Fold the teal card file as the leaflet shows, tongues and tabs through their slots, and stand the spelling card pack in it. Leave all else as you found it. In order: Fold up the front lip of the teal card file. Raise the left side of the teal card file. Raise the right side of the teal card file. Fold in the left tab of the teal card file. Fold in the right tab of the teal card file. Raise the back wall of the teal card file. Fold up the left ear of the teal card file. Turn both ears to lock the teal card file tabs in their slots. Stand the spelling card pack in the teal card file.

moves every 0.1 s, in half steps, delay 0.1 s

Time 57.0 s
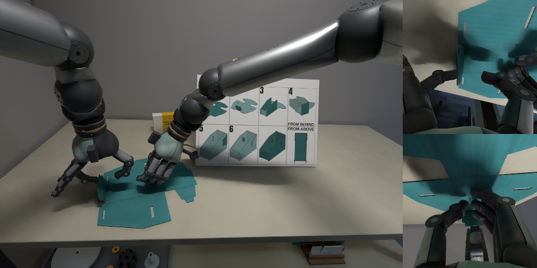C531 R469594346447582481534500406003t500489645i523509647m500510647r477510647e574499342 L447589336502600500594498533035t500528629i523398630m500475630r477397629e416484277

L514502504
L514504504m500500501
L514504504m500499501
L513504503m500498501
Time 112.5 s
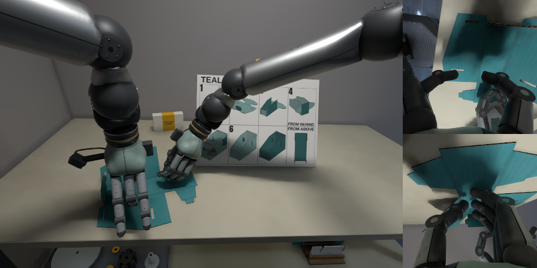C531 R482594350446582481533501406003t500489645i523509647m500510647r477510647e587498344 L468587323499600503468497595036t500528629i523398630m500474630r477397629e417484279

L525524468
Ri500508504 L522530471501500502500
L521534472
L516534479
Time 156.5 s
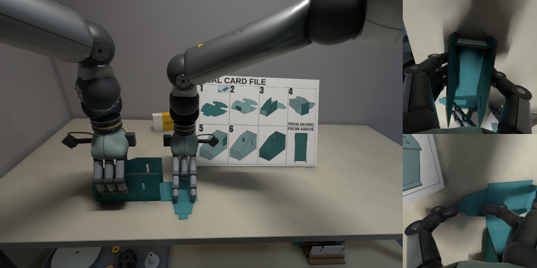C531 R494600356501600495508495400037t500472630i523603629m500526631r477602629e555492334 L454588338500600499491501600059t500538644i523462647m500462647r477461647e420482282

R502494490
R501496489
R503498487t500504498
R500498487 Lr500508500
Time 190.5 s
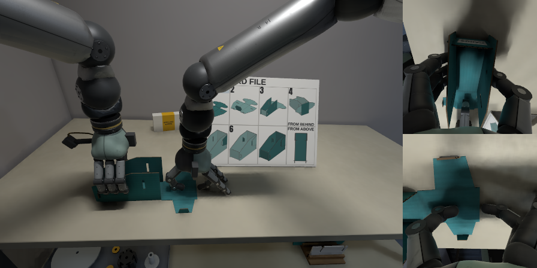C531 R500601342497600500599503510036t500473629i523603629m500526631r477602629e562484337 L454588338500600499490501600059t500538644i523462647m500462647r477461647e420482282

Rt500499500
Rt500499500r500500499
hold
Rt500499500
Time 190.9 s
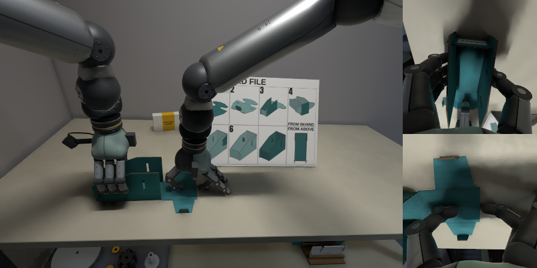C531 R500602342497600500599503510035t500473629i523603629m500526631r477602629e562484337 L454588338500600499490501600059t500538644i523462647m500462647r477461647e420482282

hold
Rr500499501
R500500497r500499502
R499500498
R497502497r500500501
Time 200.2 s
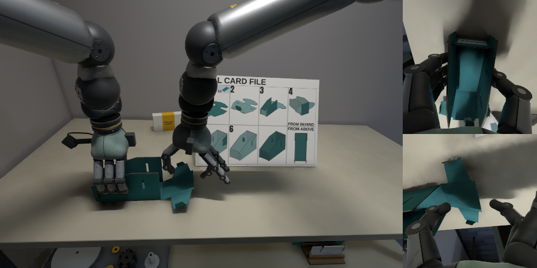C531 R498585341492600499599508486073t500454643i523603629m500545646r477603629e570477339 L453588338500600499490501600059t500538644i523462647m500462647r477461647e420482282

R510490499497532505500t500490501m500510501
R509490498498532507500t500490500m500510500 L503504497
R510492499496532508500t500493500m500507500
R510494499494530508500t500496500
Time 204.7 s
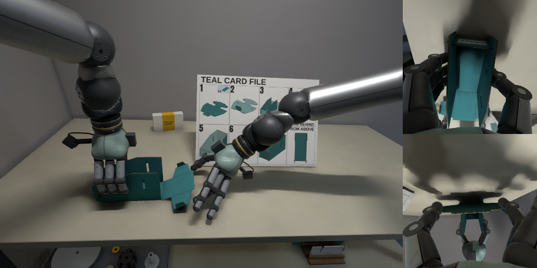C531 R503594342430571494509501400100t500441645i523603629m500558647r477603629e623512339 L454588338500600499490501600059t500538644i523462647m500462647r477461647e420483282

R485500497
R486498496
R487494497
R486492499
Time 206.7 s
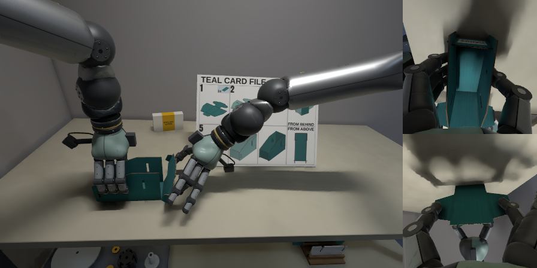C531 R489587341430571494509500400101t500440644i523603629m500558647r477603629e612511342 L454588338500600499490501600059t500538644i523462647m500462647r477461647e420483282

R487496497
R487496497
R487496497
R487496497t500501501
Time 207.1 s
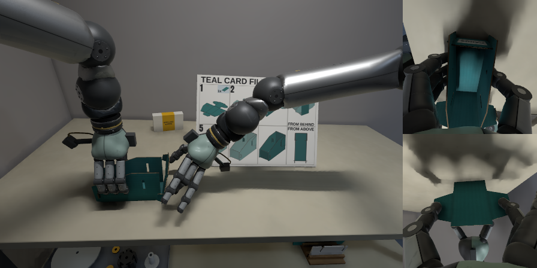C531 R486586341430571494509501400101t500440644i523603629m500558647r477603629e609511342 L454588338500600499490501600059t500538644i523462647m500462647r477461647e420483282

R490496498
R493496498
hold
hold
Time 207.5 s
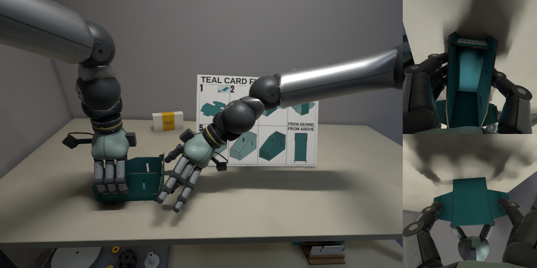C531 R484585340430571494509501400100t500440645i523603629m500558647r477603629e607511343 L454588338500600499490501600059t500538644i523462647m500462647r477461647e420483282

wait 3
R499498498
R496498498
R495498497
R493498498
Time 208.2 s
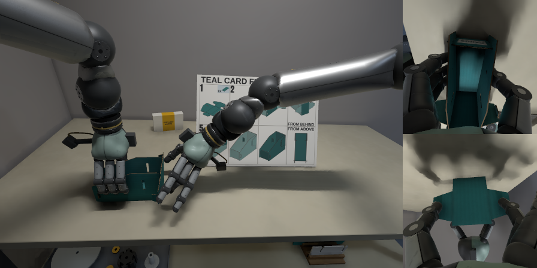C531 R484585340430571494509501400100t500440645i523603629m500558647r477603629e607511343 L454588338500600499490501600059t500538644i523462647m500462647r477461647e420483282

R490498498
R490498498
R490498498
R490498498e486494502
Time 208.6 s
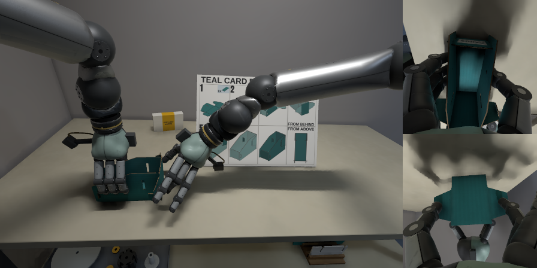C531 R482585340430571494509500400100t500440645i523603629m500558647r477603629e605511343 L454588338500600499490501600059t500538644i523462647m500462647r477461647e420483282

R489498496t500500499
R489496496
R490498498
R490498498
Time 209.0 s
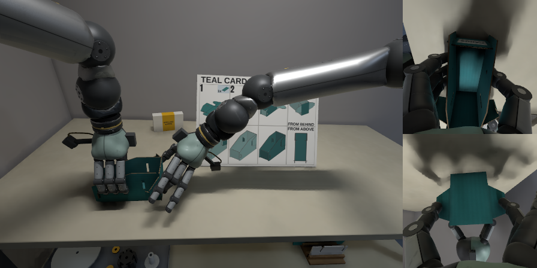C531 R480585340430571494509500400101t500440644i523603629m500558647r477603629e602510343 L454588338500600499490501600059t500538644i523462647m500462647r477461647e420482282

R490500498
R490500498
R493500498m500499500
R496500498t500501501
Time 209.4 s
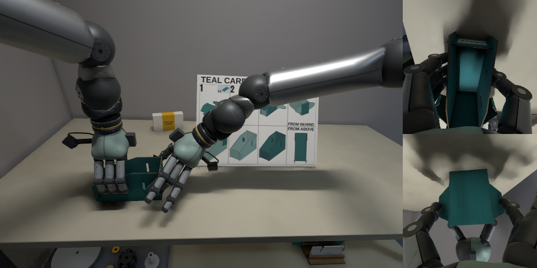C531 R478585340430571494509501400101t500440644i523603629m500559647r477603629e601510343 L454588338500600499490501600059t500538644i523462647m500462647r477461647e420482282

hold
R499498498
Rm500498500
hold
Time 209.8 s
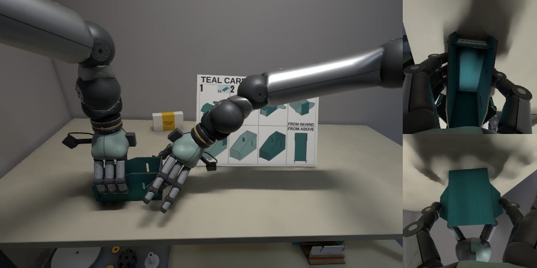C531 R478585340430571494509501400101t500440645i523603629m500559647r477603629e600510343 L454588338500600499490501600059t500538644i523462647m500462647r477461647e420482282

hold
R499500498m500498500
Rt500504501i500498502m500493501r500499501
R496500498t500506501i500495505m500490501r500496503
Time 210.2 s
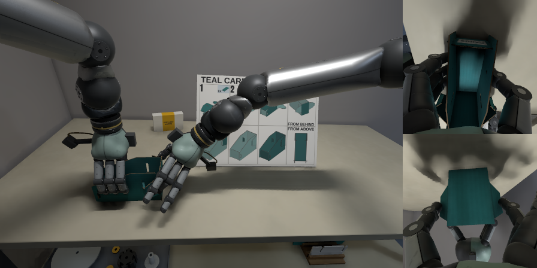C531 R477585340430571494509501400100t500440645i523603629m500557646r477603629e600511343 L454588338500600499490501600059t500538644i523462647m500462647r477461647e420482282

R496500498i500494505r500495505
R496500498t500506500i500494505m500493500r500494505
Rt500507500i500495504m500493500r500494505
R496500498t500508500i500494505m500491500r500494505
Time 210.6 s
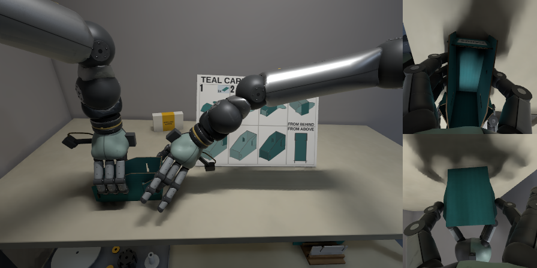C531 R477585339430571494509501400089t500445646i523597634m500551647r477598633e599511343 L454588338500600499490501600059t500538644i523462647m500462647r477461647e420482282

R496500498t500509500i500493505m500490500r500494504
Rt500506500m500494500
Ri500499501r500498501
Ri500500499r500498501
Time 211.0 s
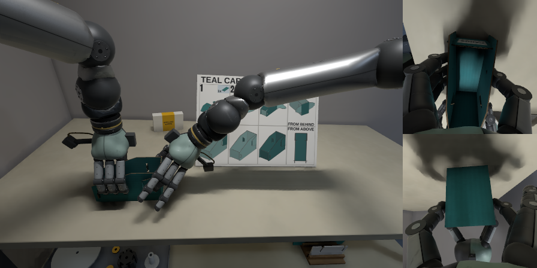C531 R476585339430571494509501400074t500452646i523590639m500544647r477590639e599511343 L454588338500600499490501600059t500538644i523462647m500462647r477461647e420482282

Ri500502498m500499500
Ri500503498r500501499
Rr500504497
Ri500503498r500506496
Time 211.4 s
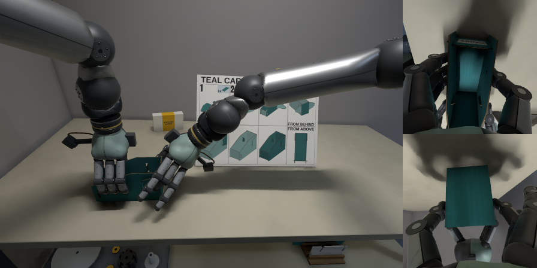C531 R476585339430571494509501400074t500452645i523592638m500544647r477589639e599511343 L454588338500600499490501600059t500538644i523462647m500462647r477461647e420482282

Ri500504497r500506496
Rm500500499r500503498
R497500500t500501500i500499500m500500499r500499501
R494500500t500499500i500497502m500500501r500496502
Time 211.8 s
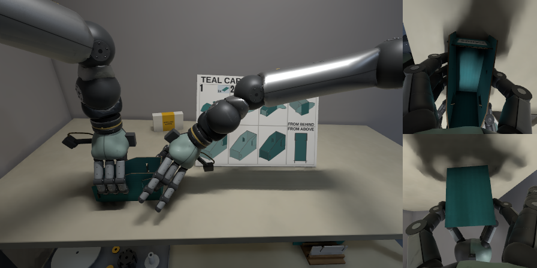C531 R476585339430571494509501400074t500452645i523596635m500544647r477595635e599511343 L454588338500600499490501600059t500538644i523462647m500462647r477461647e420482282

Rm500500501
R496498498r500498501
R495500497t500499500
R493500498
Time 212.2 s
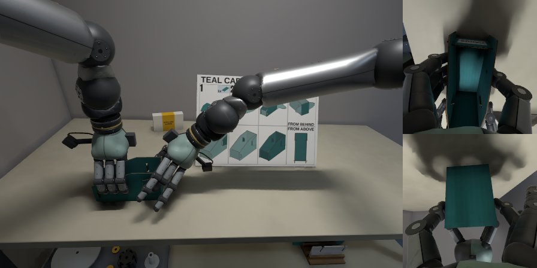C531 R475585339430571494509501400077t500451645i523594636m500546647r477591637e597511343 L454588338500600499490501600059t500538644i523462647m500462647r477461647e420482282

R493500498
hold
R499498498
hold
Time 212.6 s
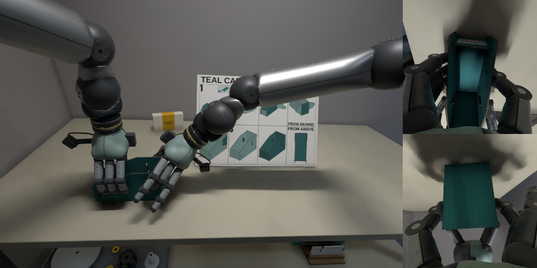C531 R473586339430571494509500400078t500450645i523593637m500546647r477591637e596511343 L454588338500600499490501600059t500538644i523462647m500462647r477461647e420482282

hold
hold
Rm500499499
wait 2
Rt500501500
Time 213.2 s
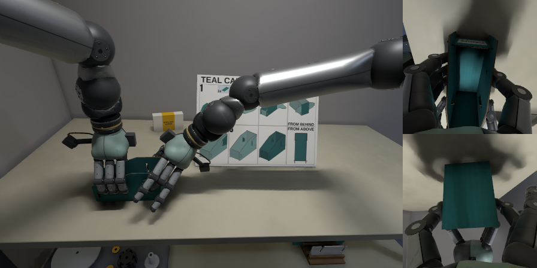C531 R473586339430571494509501400078t500450645i523593637m500546646r477591637e596511343 L454588338500600499490501600059t500538644i523462647m500462647r477461647e420482282

Rm500498500
hold
Rm500498501
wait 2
Rt500503500i500509493m500496500r500511492
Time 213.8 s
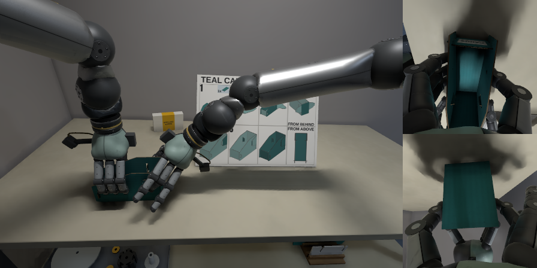C531 R473586339430571494509501400077t500450645i523593637m500545647r477591637e596511343 L454588338500600499490501600059t500538644i523462647m500462647r477461647e420482282

Rt500506499i500505496m500491499r500507495
Rt500509500i500498501m500488499r500497502
Ri500494505r500494505
Rt500507500i500494505m500488498r500493505
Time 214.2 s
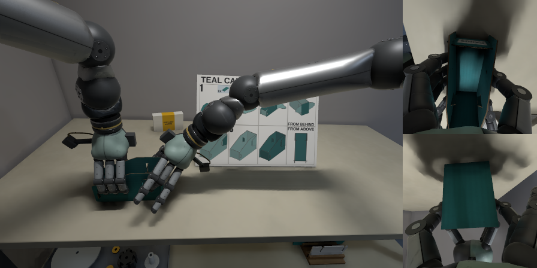C531 R473586339430571494509500400070t500454645i523597634m500542647r477597634e596511343 L454588338500600499490501600059t500538644i523462647m500462647r477461647e420482282

Ri500493505m500489497r500493504
Ri500496503r500494504
Rt500506499i500497502r500493504
Ri500498501r500493504
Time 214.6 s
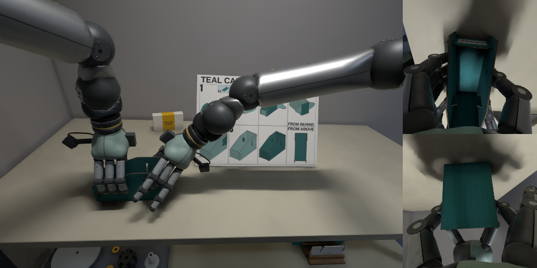C531 R473586339430571494509501400066t500456645i523590639m500539646r477588640e596511343 L454588338500600499490501600059t500538644i523462647m500462647r477461647e420482282

Ri500499501r500495503
Ri500498501r500496502
hold
hold
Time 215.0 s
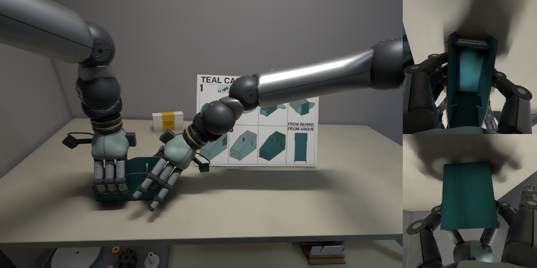C531 R473586339430571494509501400065t500457645i523585642m500539645r477579645e596511343 L454588338500600499490501600059t500538644i523462647m500462647r477461647e420482282

Ri500497501r500498500
hold
Ri500496502r500498501
Ri500495502
hold
Ri500496502
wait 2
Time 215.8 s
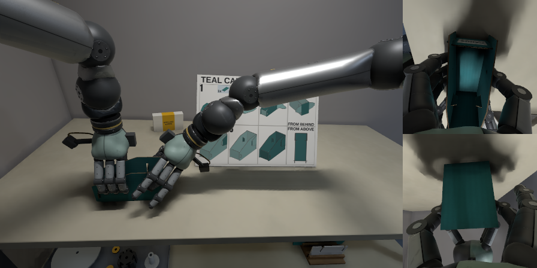C531 R473586339430571494509501400065t500457645i523578645m500539645r477577646e596511343 L454588338500600499490501600059t500538644i523462647m500462647r477461647e420482282

Rt500503500m500494499
Rt500501500i500501500m500499500
Rt500499501i500501499m500500501
Rt500499500m500500501
R502498499m500500501
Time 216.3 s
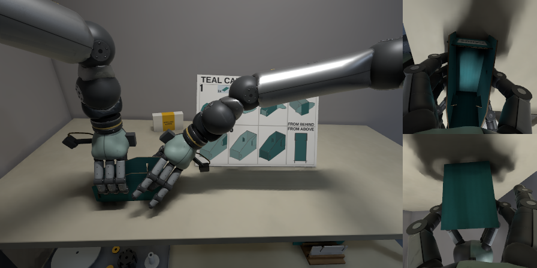C531 R473586339430571494509501400067t500456645i523579645m500541646r477577646e596511343 L454588338500600499490501600059t500538644i523462647m500462647r477461647e420482282

Rt500499500m500501501
Rt500495500m500504501
Rt500491500i500510495m500509500r500511494
Rt500488500i500516491m500512500r500514492
Rt500487500i500516490m500513500r500514492
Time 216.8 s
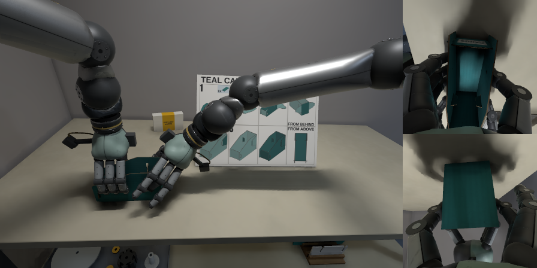C531 R473586339430571494509501400080t500451645i523584642m500548647r477583643e596511343 L454588338500600500490501600059t500538644i523462647m500462647r477461647e420482282

Ri500512491r500513491
Ri500509493r500511492
Rm500502499r500509493
Ri500504497
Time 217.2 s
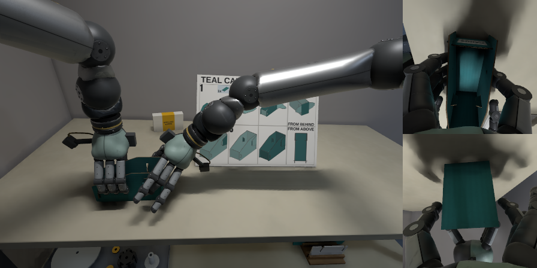C531 R473586339430571494509501400101t500439645i523600631m500558647r477599632e596511343 L454588338500600500490501600059t500538644i523462647m500462647r477461647e420482282

hold
hold
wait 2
R506492500 Lt500489499i500508500m500507500r500504500
R514486501 Lt500498500i500501500m500501500r500501500
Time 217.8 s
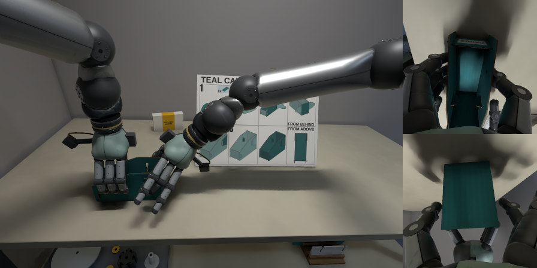C531 R473586339430571494509501400102t500440645i523603629m500559646r477602629e596511343 L454588338500600500490501600059t500538644i523462647m500462647r477461647e420482282

R524478501 Lt500501500i500499500m500499500r500499500
R530472498
R537464500 Lt500501500i500499500m500499500r500499500
R541456499 Li500499500m500499500r500499500
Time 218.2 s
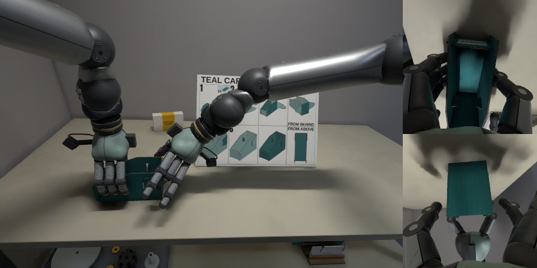C531 R480580340430571494509501400102t500440645i523603629m500559646r477602629e603508343 L454589338500600499491501600063t500541644i523460647m500460647r477460647e420483282

R541456499 Lt500503500i500496500m500496500r500496500
R540458501 Lt500508500i500493500m500493500r500493500
R535462502501500489500 L502498499t500511501i500490500m500490500r500490500
R534464503502500477500e485440507 Lt500512500i500489499m500489499r500489499
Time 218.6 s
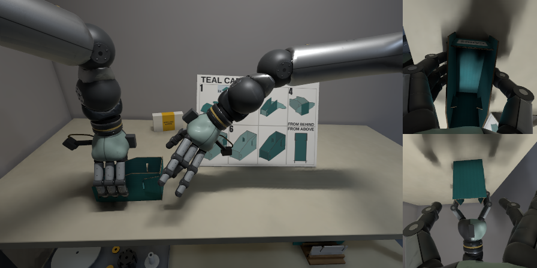C531 R487572340431572494509501400102t500440645i523603629m500559646r477602629e610504343 L454589338500600499491501600072t500545644i523456647m500455647r477455647e419483282

R531464503502500472500 Lt500512500i500489499m500489499r500489499
R531466503501500470500 Lt500512500i500489500m500489500r500488500
R533466501502500472500 Lt500510500i500491500m500492500
R533466501502500472500 Lr500496500
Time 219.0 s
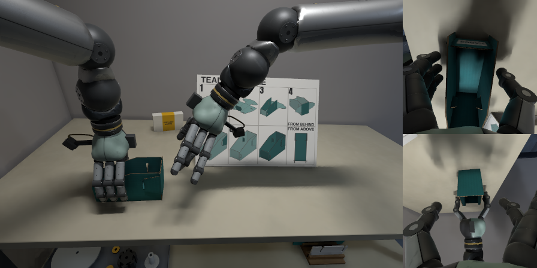C531 R495564341448586496509501400102t500440645i523603629m500559646r477602629e606488344 L454589338500600499491501600102t500560645i523441647m500440647r477439647e419483282

R528466500501500473500 Lt500503500
R524468501502500477500
R518478500503500482500
R513486500503500487500
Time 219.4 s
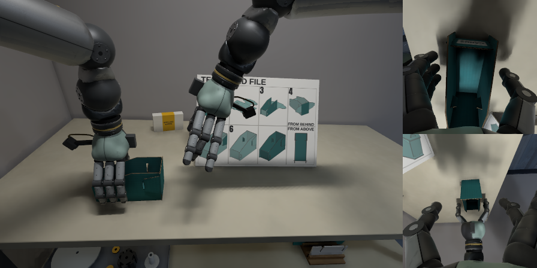C531 R501558342463593497509501400102t500440645i523603629m500559646r477602629e601478343 L454589338500600499491501600106t500563645i523439647m500439647r477439647e419483282

R507492499
R504496499500500497500
hold
hold
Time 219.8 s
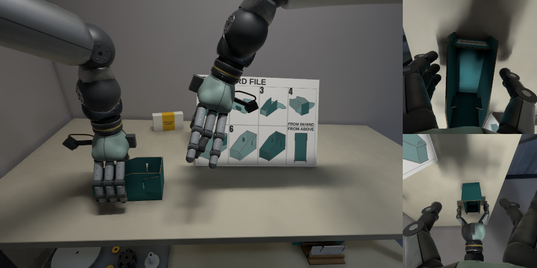C531 R502557342466594498509501400102t500440645i523603629m500559646r477602629e599477343 L454589338500600499491501600107t500563645i523439647m500439647r477439647e419483282

L502486499t500501500i500499500m500498500r500499500
L502474499t500505500i500495500m500495500r500495500
L502460499t500508500i500492500m500492500r500492500
L500448497t500509501i500491500m500490500r500490500
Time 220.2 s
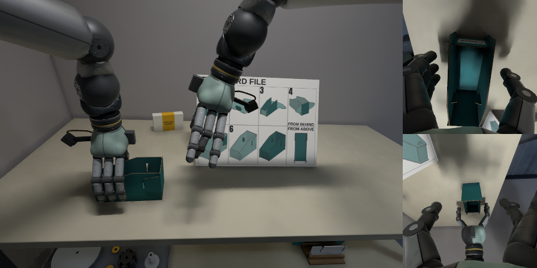C531 R502557342466594498509501400102t500440645i523603629m500559646r477602629e599477343 L454584338501600500491500600116t500568645i523433647m500434647r477433647e419481281

L499438496t500505501i500493500r500493500
L499432498t500505500m500496500r500496500
L497428505500504500500
L493430511500508500500e510460497
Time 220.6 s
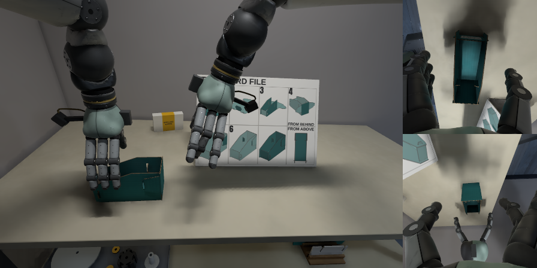C531 R502557342466594498509501400102t500440645i523603629m500559646r477602629e599477343 L453570338501600500492500600126t500575645i523426647m500426646r477426647e418474278

L491432518500512500500e521446500
L491436523501514502500
L486456530502520506500
L478482536503524510500e528482521
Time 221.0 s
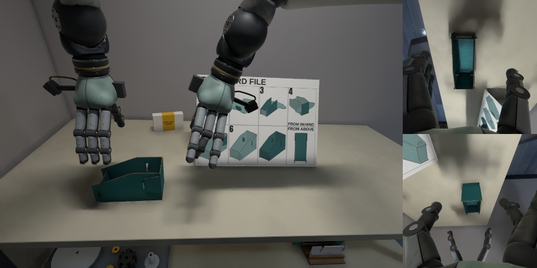C531 R502557342466594498509501400102t500440645i523603629m500559646r477602629e599477343 L450558343499600501503499600126t500576645i523426647m500426646r477426647e422465278

L475496542505528512500
L475496545507528512500
L476496543507528512500
L477494541507528512500
